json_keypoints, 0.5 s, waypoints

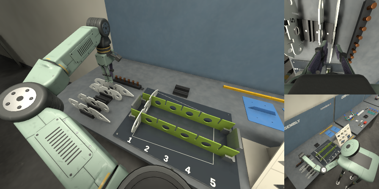R 681 327 109, -1 0 -100, 100 -8 -1, 24. Base. Head 15 43. Camera 236 22 458, 70 19 -69, 26 -97 0
{"arm": {"points": [682.1, 327.2, 228.7, 659.3, 328.5, 108.9, 703.1, 325.0, 108.5]}, "base": [0.0, 0.0, 0.000], "head": [0.265, 0.756]}

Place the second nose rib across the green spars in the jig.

{"arm": {"points": [690.5, 344.5, 218.8, 668.2, 348.9, 98.9, 711.4, 340.5, 98.7]}, "base": [-0.2, 0.0, 0.000]}
